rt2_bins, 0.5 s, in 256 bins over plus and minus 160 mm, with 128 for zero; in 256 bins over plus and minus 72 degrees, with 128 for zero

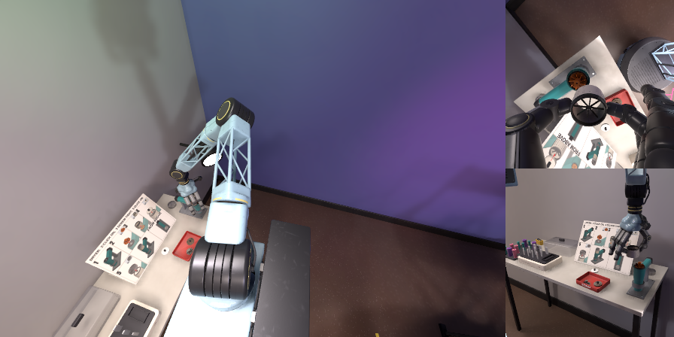R 478 -449 231, 0 0 -100, -74 67 0, 51, tips 0 -39 165, 30 97 176, 0 35 163, -30 94 176. Camera -43 125 1234, 15 -67 -73, -98 -21 0

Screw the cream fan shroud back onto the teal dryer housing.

0 133 104 112 128 127 163 195 128 129 127 128 128 128 128 128 129 128 128 128
